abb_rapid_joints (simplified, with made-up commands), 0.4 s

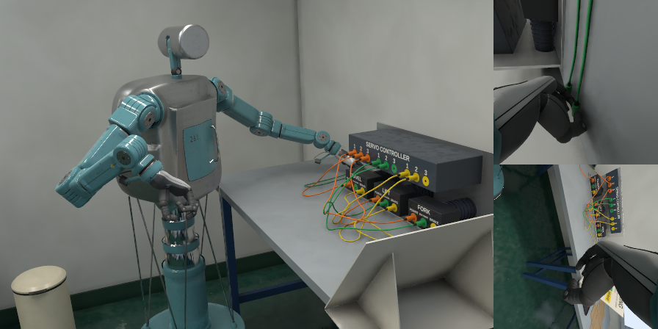R joints -16 50 47 118 79 -82 -72, 371 -498 187, 38 -34 -86, 50 86 -12, 12, tips 17 28 107, 18 66 108, 6 44 74. L joints 29 50 -17 48 88 -22 -97, 553 639 2, 39 58 -71, -83 56 0, 4, tips 17 -33 105, 18 -60 107, 7 -44 71. Torso joints 319. Base. Camera 1066 -1482 653, -44 86 -26, 90 43 -7
T_ROB_R: MoveAbsJ [-16.3,50.2,47.0,118.0,78.6,-82.3,-71.9], v10, fine, tool0;
T_ROB_R: g_MoveTo 12.2;
T_ROB_R: Set_thumb [17.3,27.7,106.6];
T_ROB_R: Set_index [17.7,66.2,107.9];
T_ROB_R: Set_middle [6.1,43.6,73.9];
T_ROB_L: MoveAbsJ [29.4,50.3,-17.3,47.6,88.1,-22.1,-97.3], v10, fine, tool0;
T_ROB_L: g_MoveTo 4.1;
T_ROB_L: Set_thumb [17.5,-32.7,105.3];
T_ROB_L: Set_index [18.2,-59.6,107.3];
T_ROB_L: Set_middle [6.7,-43.8,71.1];
Set_torso [318.8];
Set_base [0.0,0.0,0.0];

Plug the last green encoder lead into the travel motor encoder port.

T_ROB_R: g_MoveTo 12.1;
T_ROB_R: Set_thumb [17.3,27.1,106.2];
T_ROB_R: Set_index [17.7,66.0,107.9];
T_ROB_R: Set_middle [6.1,43.6,74.1];
T_ROB_L: MoveAbsJ [29.0,53.5,-21.2,51.2,87.1,-20.9,-90.8], v40, fine, tool0;
T_ROB_L: g_MoveTo 2.1;
T_ROB_L: Set_thumb [17.4,-33.0,104.9];
T_ROB_L: Set_index [18.8,-57.0,106.4];
T_ROB_L: Set_middle [6.7,-43.9,68.0];
Set_base [-0.1,0.0,0.0];
